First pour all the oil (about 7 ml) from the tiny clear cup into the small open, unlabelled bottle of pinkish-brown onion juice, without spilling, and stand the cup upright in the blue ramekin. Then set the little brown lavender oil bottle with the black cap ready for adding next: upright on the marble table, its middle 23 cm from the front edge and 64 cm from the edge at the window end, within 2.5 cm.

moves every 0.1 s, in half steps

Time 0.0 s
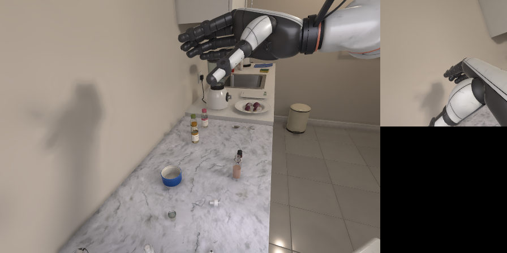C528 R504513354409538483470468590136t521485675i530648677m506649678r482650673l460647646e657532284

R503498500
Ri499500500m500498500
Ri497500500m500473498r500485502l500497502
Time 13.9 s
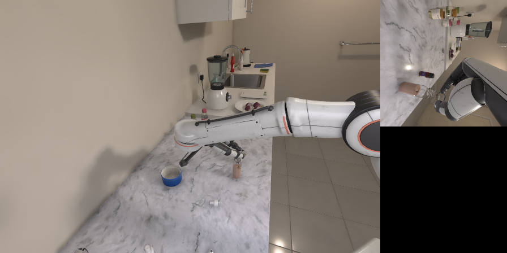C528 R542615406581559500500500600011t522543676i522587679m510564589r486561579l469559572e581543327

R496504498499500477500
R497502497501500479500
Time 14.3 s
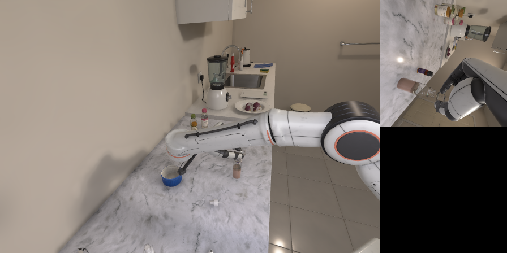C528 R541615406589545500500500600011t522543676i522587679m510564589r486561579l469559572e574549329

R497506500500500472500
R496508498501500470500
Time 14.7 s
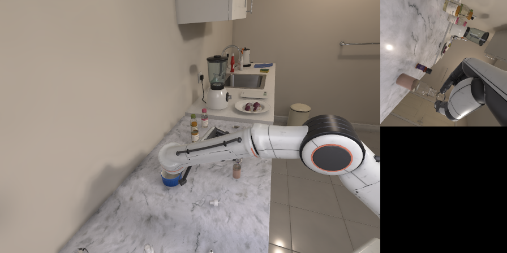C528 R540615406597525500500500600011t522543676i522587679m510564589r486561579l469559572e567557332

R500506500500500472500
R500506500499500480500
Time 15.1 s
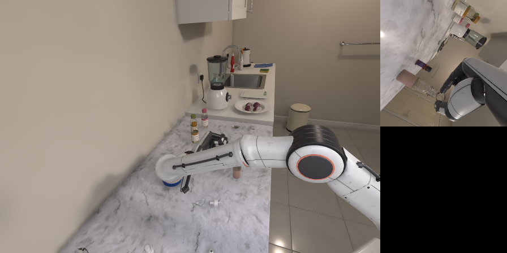C528 R539616406599510500500500600011t522543676i522587679m510564589r486561579l469559572e562563333

hold
R503500500500502497500
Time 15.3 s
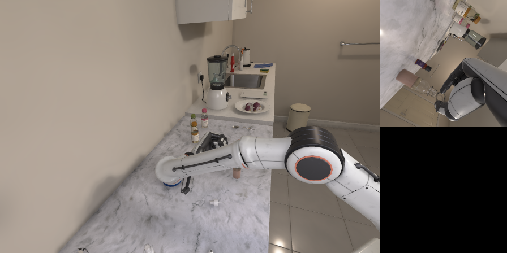C528 R539616406600507500500500600011t522543676i522587679m510564589r486561579l469559572e562564333

R503498497t501509498i502489497
hold
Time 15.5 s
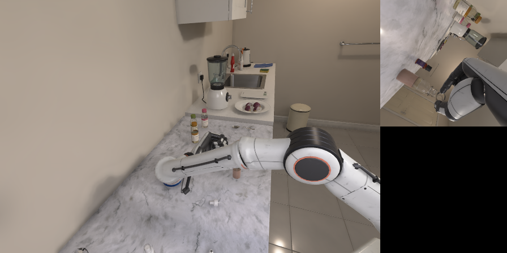C528 R539616406600507500500500600011t522543676i522587679m510564589r486561579l469559572e561565333

hold
hold
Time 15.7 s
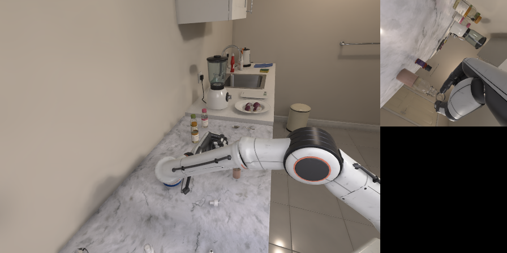C528 R539616406600507500500500600011t522543676i522587679m510564589r486561579l469559572e561564333

hold
hold
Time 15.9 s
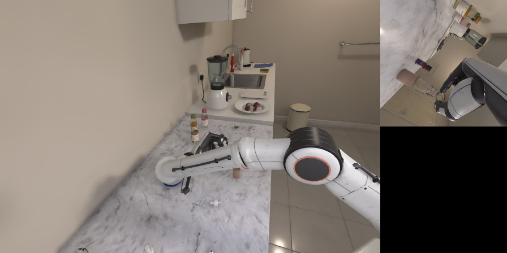C528 R539616406600507500500500600011t522543676i522587679m510564589r486561579l469559572e561564333

hold
hold
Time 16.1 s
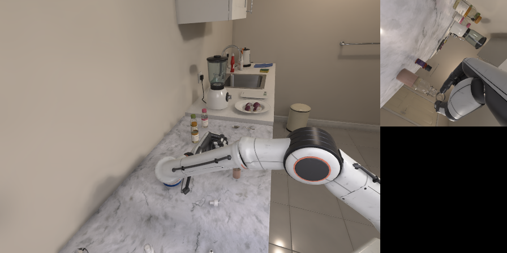C528 R539616406600507500500500600011t522543676i522587679m510564589r486561579l469559572e561565333

hold
R503498497
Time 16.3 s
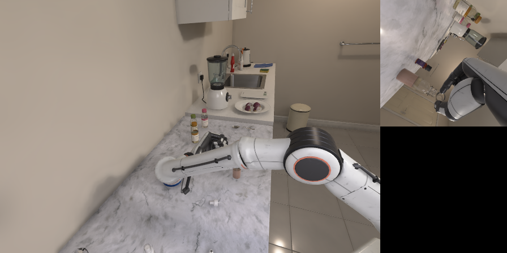C528 R539616406600507500500500600011t522543676i522587679m510564589r486561579l469559572e561565333

hold
R504498499
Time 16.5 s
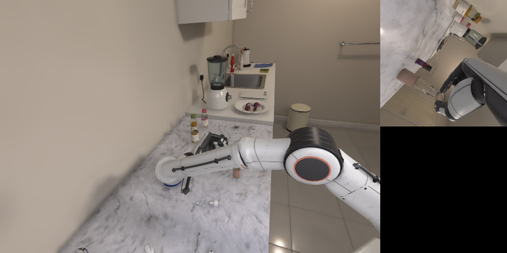C528 R539616405600507500500500600011t522543676i522587679m510564589r486561579l469559572e562564333

hold
hold
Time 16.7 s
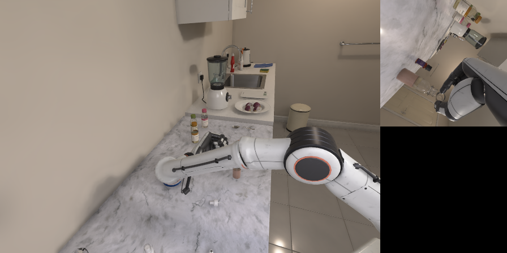C528 R540616406600507500500500600011t522543676i522587679m510564589r486561579l469559572e562564333

R502496499499500506500
R504494499500500510500
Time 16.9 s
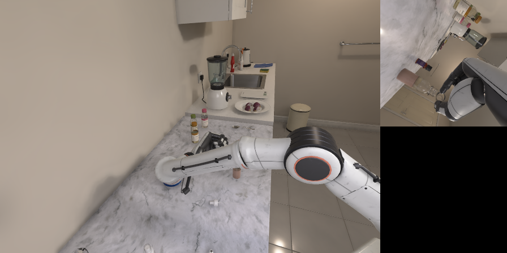C528 R539616405600508499501500600011t522543676i522587679m510564589r486561579l469559572e562564333

R507488499500498518500
R507486499499498527500
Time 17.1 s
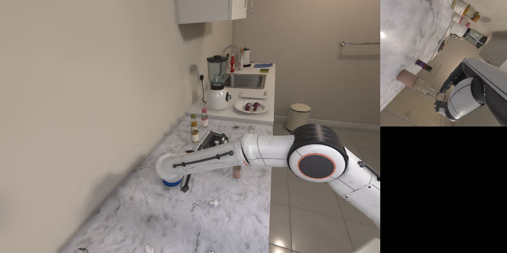C528 R540616406599512500500500600011t522543676i522587679m510564589r486561579l469559572e564561333

R509482498500500534500
R510482500499500537500
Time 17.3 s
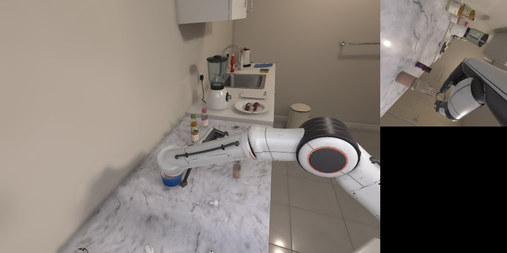C528 R540614406597526500500500600011t522543676i522587679m510564589r486561579l469559572e567556331

R503480500501498538500
R493478498499496537500
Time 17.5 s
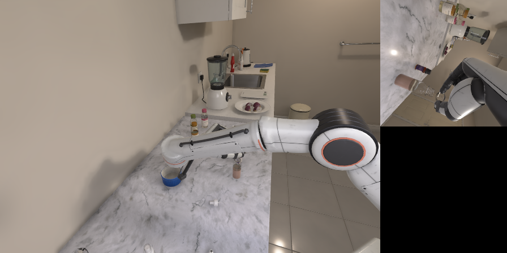C528 R541613406592539500500500600011t522543676i522587679m510564589r486561579l469559572e572551330

R479474497498494538500
R469472497498492538500
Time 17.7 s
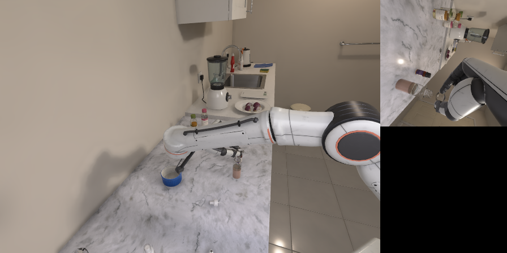C528 R538612406586551502497501600011t522543676i522587679m510564589r486561579l469559572e576547328

R465474495498490535500
R463474497497490537500
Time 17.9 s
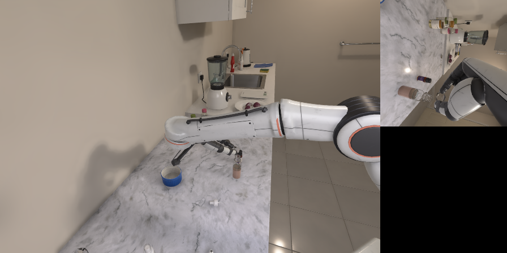C528 R533610406578562504494501600011t522543676i522587679m510564589r486561579l469559572e579544326

R462476498497490537500
R459480498497488537500
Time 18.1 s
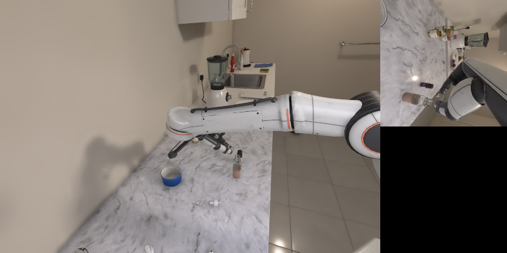C528 R528608406569572506490501600011t522543676i522587679m510564589r486561579l469559572e582542325

R455486496495488535500
R453492497494488536500
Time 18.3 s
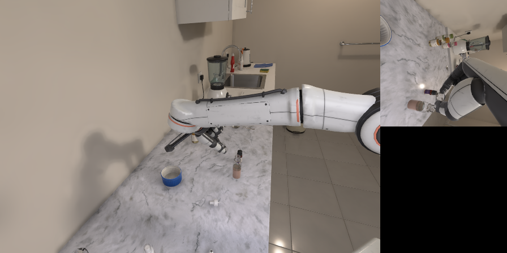C528 R524607405561579507486501599011t522543676i522587679m510564589r486561579l469559572e585539324

R448500499492488535500
R442506499490486535500
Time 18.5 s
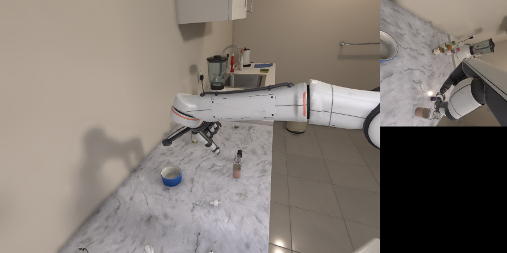C528 R517607405551586508482502598011t522543676i522587679m510564589r486561579l469559572e587538323

R439512498490486535500
R440514500491486536500
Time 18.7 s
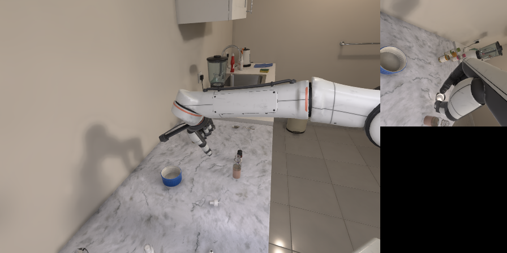C528 R507609405537593506475504597011t522543676i522587679m510564589r486561579l469559572e588538324

R440516500491486533500
R439516498490486535500
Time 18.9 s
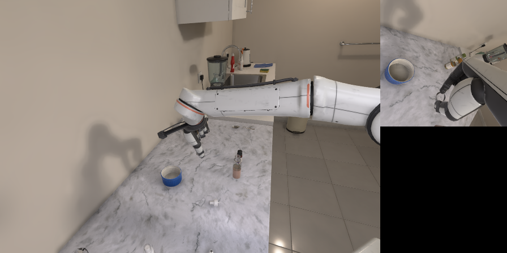C528 R500612405525597504470504595011t522543676i522587679m510564589r486561579l469559572e589538324

R438516500491486536500
R439516501491486536500
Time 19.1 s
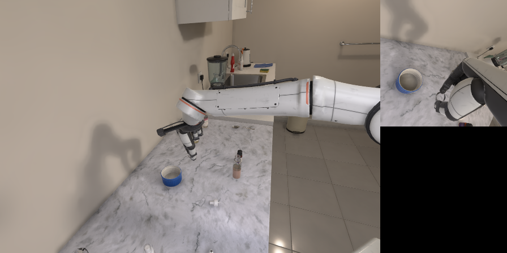C528 R492614405513599501465503594011t522543676i522587679m510564589r486561579l469559572e589538325

R442520502490486535500
R443530503488488536500
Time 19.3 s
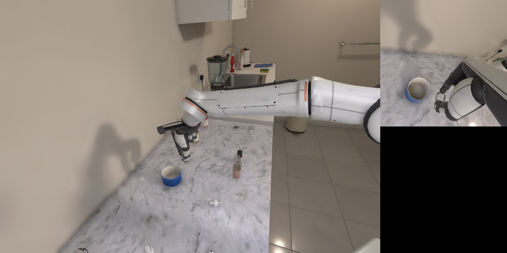C528 R484616405501600498460503591011t522543676i522587679m510564589r486561579l469559572e590538326

R447540502488492536500
R457546502490494532500
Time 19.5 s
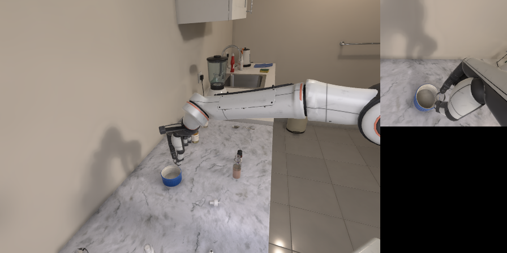C528 R477620405488599492456502590011t522543676i522587679m510564589r486561579l469559572e589539328

R470540501492496525500
R483530501494498518500
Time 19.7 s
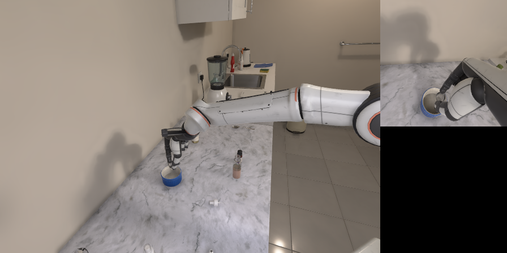C528 R472625405479597489455501589011t522543676i522587679m510564589r486561579l469559572e588540329

R496516501
hold
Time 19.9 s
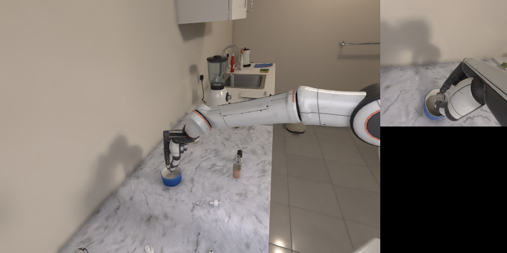C528 R471627405476596488454500589011t522543676i522587679m510564589r486561579l469559572e588540330

R504502499
hold
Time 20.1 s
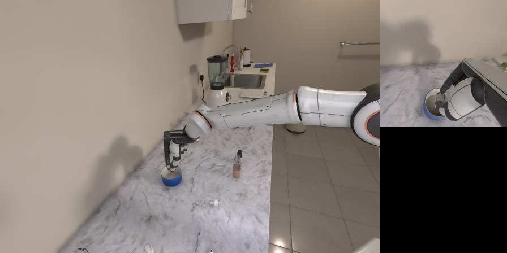C528 R471627405476596488454500589011t522543676i522587679m510564589r486561579l469559572e588540330

hold
R503504500
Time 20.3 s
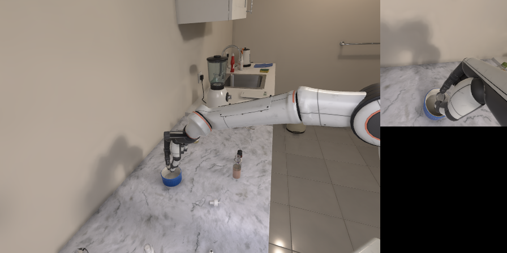C528 R471627405476596488454500589011t522543676i522587679m510564589r486561579l469559572e588540330

R503514500498500501500
R500524500
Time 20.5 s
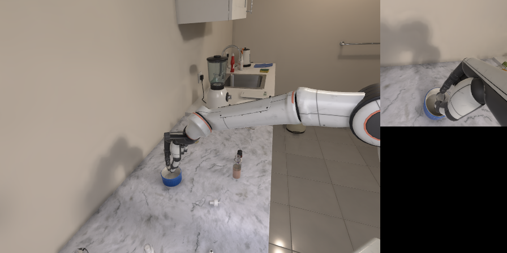C528 R471629405476596487454500589011t522543676i522587679m510564589r486561579l469559572e588540330

R500530500
R502530499
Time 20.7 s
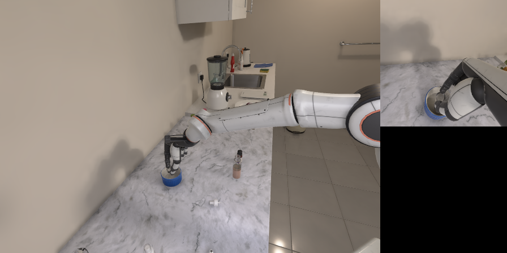C528 R470632405475596487454500589011t522543676i522587679m510564589r486561579l469559572e587541331

R502524499
R502516499
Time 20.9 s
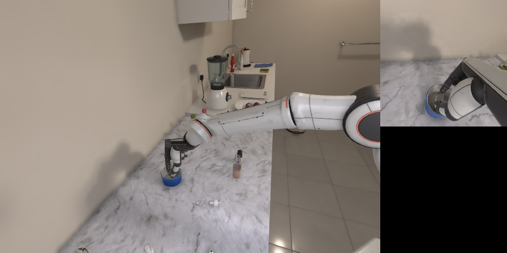C528 R470635405475596487454500589011t522543676i522587679m510564589r486561579l469559572e586542331

R503512500
R504508499
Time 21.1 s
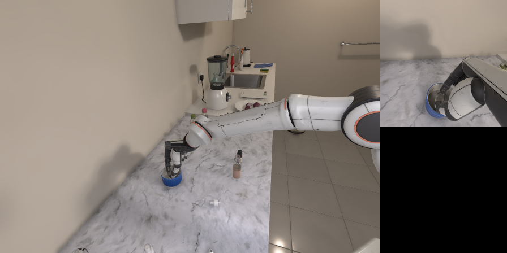C528 R470637405475596487454500589011t522543676i522587679m510564589r486561579l469559572e586542332

hold
hold
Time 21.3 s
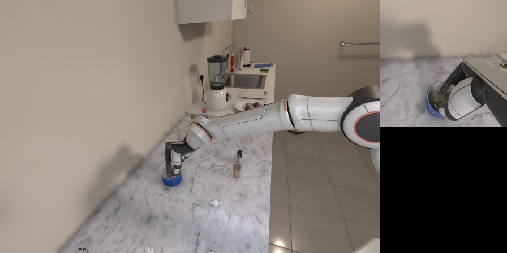C528 R470638405475596487454500589011t522543676i522587679m510564589r486561579l469559572e586542332

hold
R502498499
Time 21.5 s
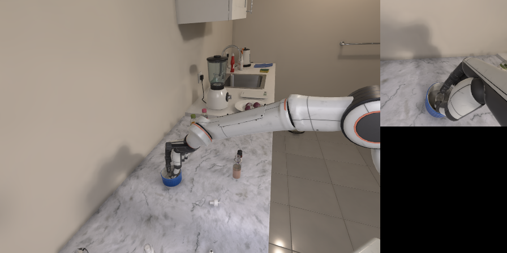C528 R470638405475596487454500589011t522543676i522587679m510564589r486561579l469559572e586542332

Rt501507499i501492498
Rt500502500i500498500
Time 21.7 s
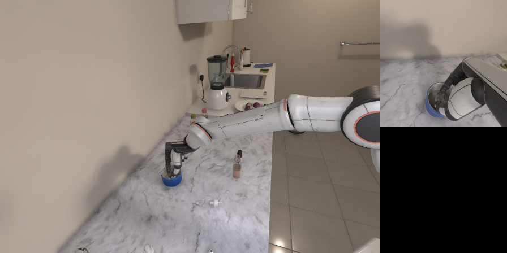C528 R470638405475596487454500589012t522543676i522587679m510564589r486561579l469559572e586542332

R502496499t500499500i500501500
R502494499i500501500
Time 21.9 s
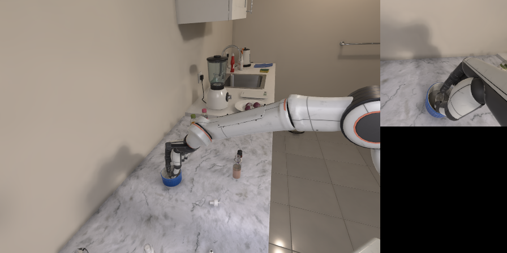C528 R470638405475596487454500589013t522542677i522588679m510564589r486561579l469559572e586542332

R503492500t500498499i500502499
R504494499t500497500i500502500
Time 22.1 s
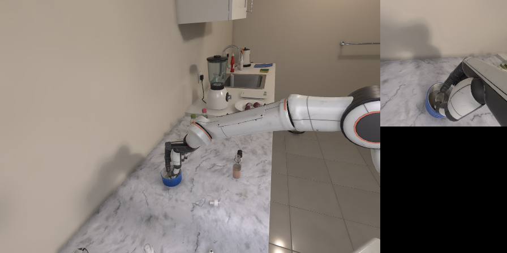C528 R470637405475596487454500589015t522541676i522589679m510564589r486561579l469559572e586542332

Rt500497500i499503500
hold
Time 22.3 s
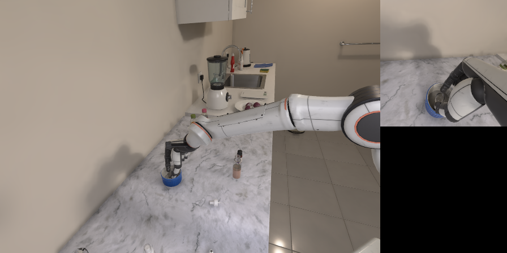C528 R470637405475596487454500589016t522540676i522590679m510564589r486561579l469559572e586542332

R502498499t500497500
hold
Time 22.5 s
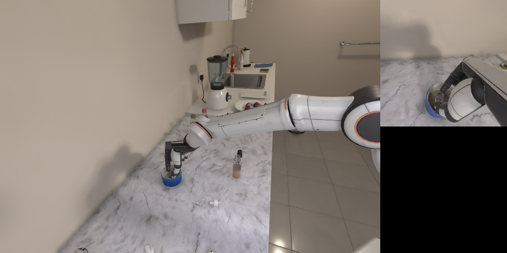C528 R470637405475596487454500589016t522540676i522590678m510564589r486561579l469559572e586542332

R502494499t500496500i500502500
R502488499t500494501i500505500m500499502r501499501l500499501
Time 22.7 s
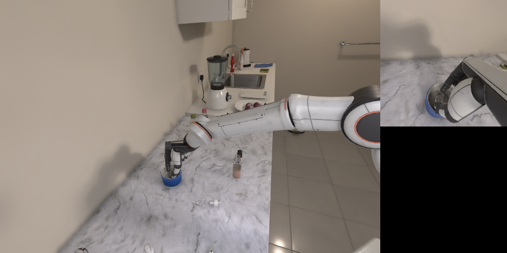C528 R470637405475596487454500589016t522540676i522590678m510564589r486561579l469559572e586542332

R503482497t500494501i500506500m500498507r501500505l500498505
R504478499t500495501m500499506r500498505
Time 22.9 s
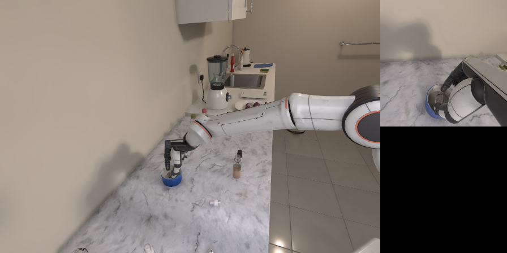C528 R470635405475596487454500589021t521537676i522594678m510563592r487560581l469558574e586541331

R507474502m499499510r500498509l501498508
R514470504500500503500i500503499r499498506l501499505
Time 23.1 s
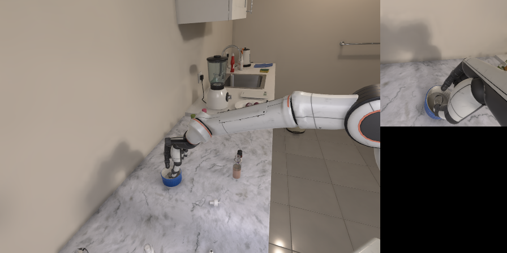C528 R471633405475596487455500589024t521534677i522597678m509562597r486558586l469557578e587541331

R526456510497498505500i500503500m500500504
R541444515495496507500m500500503r499500503l500500502
